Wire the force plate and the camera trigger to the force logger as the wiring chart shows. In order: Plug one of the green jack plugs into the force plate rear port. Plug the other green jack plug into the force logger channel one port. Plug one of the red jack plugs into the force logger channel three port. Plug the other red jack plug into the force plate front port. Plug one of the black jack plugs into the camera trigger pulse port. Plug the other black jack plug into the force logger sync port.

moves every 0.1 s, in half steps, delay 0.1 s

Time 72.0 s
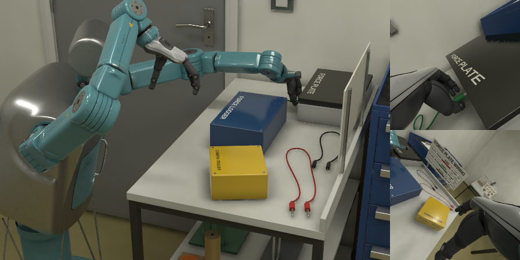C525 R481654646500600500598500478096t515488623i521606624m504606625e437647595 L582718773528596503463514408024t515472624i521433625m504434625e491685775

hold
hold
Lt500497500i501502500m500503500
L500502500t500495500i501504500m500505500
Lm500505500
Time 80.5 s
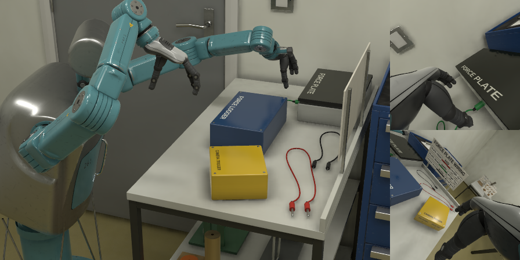C525 R481654646500600500598500478096t515488623i521606624m504606625e437647595 L575697775529596502458515411085t515503624i521404625m504404625e487676783

L448484504503534503500
L449490502503534503500
L451492504502534501500
L452494502502534501500
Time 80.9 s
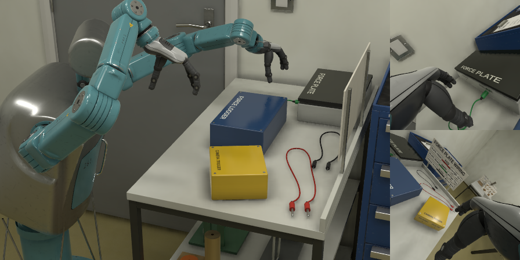C525 R481654646500600500598500478096t515488623i521606624m504606625e437647595 L564694776528596498438517423085t515503624i521404625m504404625e479678797

L455494502503534503500
L456496500503534503500e458506543
L456498500503534503500e457508540
L454500499502536501500e456510539
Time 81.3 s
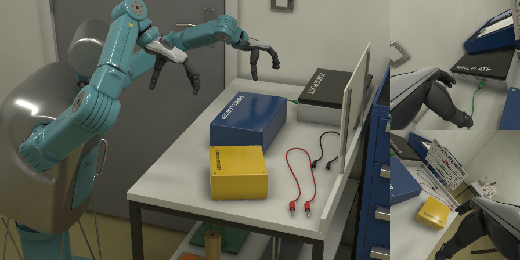C525 R481654646500600500598500478096t515488623i521606624m504606625e437647595 L554693776526596494421518441085t515503624i521404625m504404625e470680808

L456500497502536501500
L457498496502534501500
L460500496502534501500
L460504496502534501500
